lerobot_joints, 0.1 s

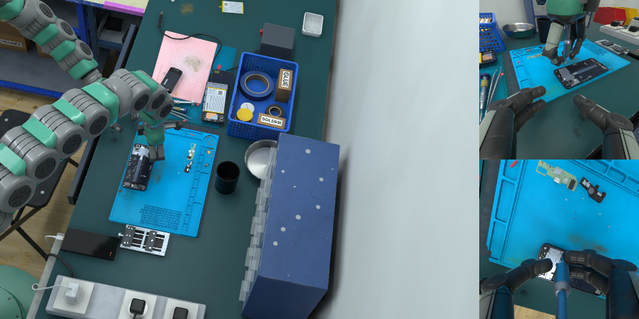R joints -25 21 -5 10 4 25 123, 669 167 40, -1 -1 -100, -2 -100 1, 17, tips 0 -17 129, 12 16 130, -12 16 130. L joints 17 15 30 26 21 14 -43, 611 279 51, 47 -72 -52, -84 -54 0, 40, tips 0 29 145, 12 -28 146, -12 -28 147. Camera 455 -762 1531, 26 48 -84, 95 -29 13
{"right_j1.pos": -25.1, "right_j2.pos": 21.3, "right_j3.pos": -4.8, "right_j4.pos": 10.5, "right_j5.pos": 4.2, "right_j6.pos": 24.8, "right_j7.pos": 123.5, "right_grip.pos": 13, "right_thumb_x.pos": 0.0, "right_thumb_y.pos": -17.3, "right_thumb_z.pos": 129.4, "right_index_x.pos": 11.5, "right_index_y.pos": 16.2, "right_index_z.pos": 130.2, "right_middle_x.pos": -11.5, "right_middle_y.pos": 16.4, "right_middle_z.pos": 130.3, "left_j1.pos": 17.0, "left_j2.pos": 14.9, "left_j3.pos": 29.7, "left_j4.pos": 26.4, "left_j5.pos": 21.0, "left_j6.pos": 14.5, "left_j7.pos": -43.1, "left_grip.pos": 32, "left_thumb_x.pos": 0.0, "left_thumb_y.pos": 29.0, "left_thumb_z.pos": 145.1, "left_index_x.pos": 11.5, "left_index_y.pos": -27.9, "left_index_z.pos": 146.5, "left_middle_x.pos": -11.5, "left_middle_y.pos": -27.9, "left_middle_z.pos": 146.6}

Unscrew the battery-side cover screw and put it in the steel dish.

{"right_j1.pos": -26.5, "right_j2.pos": 21.4, "right_j3.pos": -3.6, "right_j4.pos": 10.5, "right_j5.pos": 3.2, "right_j6.pos": 24.8, "right_j7.pos": 141.6, "right_grip.pos": 13, "right_thumb_x.pos": 0.0, "right_thumb_y.pos": -17.0, "right_thumb_z.pos": 129.6, "right_index_x.pos": 11.5, "right_index_y.pos": 16.1, "right_index_z.pos": 130.3, "right_middle_x.pos": -11.5, "right_middle_y.pos": 16.7, "right_middle_z.pos": 130.3, "left_j1.pos": 17.0, "left_j2.pos": 14.9, "left_j3.pos": 29.7, "left_j4.pos": 26.3, "left_j5.pos": 21.0, "left_j6.pos": 14.5, "left_j7.pos": -43.1, "left_grip.pos": 32, "left_thumb_x.pos": 0.0, "left_thumb_y.pos": 29.1, "left_thumb_z.pos": 145.1, "left_index_x.pos": 11.5, "left_index_y.pos": -28.0, "left_index_z.pos": 146.4, "left_middle_x.pos": -11.5, "left_middle_y.pos": -28.0, "left_middle_z.pos": 146.5}
